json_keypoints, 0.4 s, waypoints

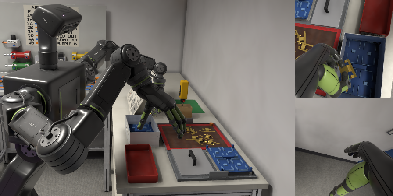R 461 -170 363, 0 0 -100, 100 0 0, 96, tips 15 -12 123, 21 106 124, 4 106 125, -13 107 122, -28 104 102. L 278 514 136, -52 -3 -85, -75 49 44, 3, tips 18 -33 106, 18 -59 107, 6 -43 68, -10 -41 61, -21 -40 55. Base. Camera 613 -1025 754, -21 92 -33, 97 24 5
{"right": {"points": [461.7, -169.5, 483.2, 403.4, -169.6, 363.4, 519.4, -169.6, 363.1], "thumb": [15.0, -12.0, 123.1], "index": [21.1, 105.6, 124.2], "middle": [4.0, 106.2, 125.3], "ring": [-12.5, 106.7, 121.6], "little": [-28.1, 104.4, 102.2]}, "left": {"points": [340.6, 518.3, 238.9, 269.4, 520.2, 141.6, 287.0, 508.7, 131.3], "thumb": [17.6, -32.7, 106.3], "index": [18.3, -58.6, 107.3], "middle": [6.3, -43.5, 68.4], "ring": [-9.7, -40.9, 61.0], "little": [-21.3, -40.0, 55.2]}, "base": [0.0, 0.0, 0.000]}

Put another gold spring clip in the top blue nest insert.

{"right": {"points": [461.1, -169.9, 483.3, 403.0, -169.9, 363.4, 519.0, -169.9, 363.2], "thumb": [14.9, -11.9, 123.1]}, "left": {"points": [260.9, 519.3, 227.3, 219.7, 527.1, 114.4, 230.0, 509.4, 111.3], "thumb": [17.6, -33.4, 105.6], "index": [18.5, -56.6, 106.4], "middle": [6.2, -43.5, 68.9], "ring": [-9.9, -40.2, 61.2], "little": [-20.4, -40.0, 56.0]}, "base": [-0.4, 0.4, 0.000]}
